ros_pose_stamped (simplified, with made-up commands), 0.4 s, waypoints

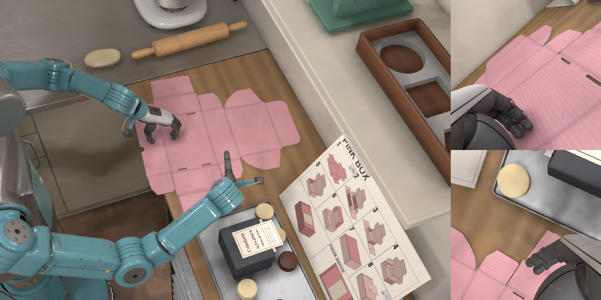R 616 -117 1023, 33 91 -26, -9 -24 -97, 96, tips 15 -12 123, 21 106 124, 4 106 125. L 507 110 928, 1 -7 -100, -100 6 -2, 49, tips 15 -15 124, 21 -79 125, 4 -80 125. Base. Camera 242 -851 2353, 25 50 -83, 93 -37 6
right_pose: {position: {x: 0.6156, y: -0.1172, z: 1.0226}, orientation: {x: -0.782, y: 0.138, z: -0.104, w: 0.599}}
right_gripper: {position: 0.0960}
right_thumb: {thumb_x: 0.0151, thumb_y: -0.0119, thumb_z: 0.1231}
right_index: {index_x: 0.0212, index_y: 0.1056, index_z: 0.1242}
right_middle: {middle_x: 0.0040, middle_y: 0.1062, middle_z: 0.1253}
left_pose: {position: {x: 0.5071, y: 0.1100, z: 0.9277}, orientation: {x: 0.687, y: -0.726, z: 0.030, w: 0.019}}
left_gripper: {position: 0.0492}
left_thumb: {thumb_x: 0.0153, thumb_y: -0.0153, thumb_z: 0.1241}
left_index: {index_x: 0.0210, index_y: -0.0791, index_z: 0.1252}
left_middle: {middle_x: 0.0037, middle_y: -0.0799, middle_z: 0.1250}
base: {forward: 0.0000, left: 0.0000, turn_left: 0.000}

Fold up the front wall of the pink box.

right_pose: {position: {x: 0.6156, y: -0.1171, z: 1.0226}, orientation: {x: -0.782, y: 0.138, z: -0.104, w: 0.599}}
left_pose: {position: {x: 0.4830, y: 0.1120, z: 0.9247}, orientation: {x: 0.698, y: -0.716, z: 0.030, w: 0.020}}
left_gripper: {position: 0.0512}
left_thumb: {thumb_x: 0.0148, thumb_y: -0.0122, thumb_z: 0.1251}
left_index: {index_x: 0.0210, index_y: -0.0791, index_z: 0.1251}
left_middle: {middle_x: 0.0047, middle_y: -0.0779, middle_z: 0.1260}
base: {forward: 0.0002, left: -0.0001, turn_left: 0.000}
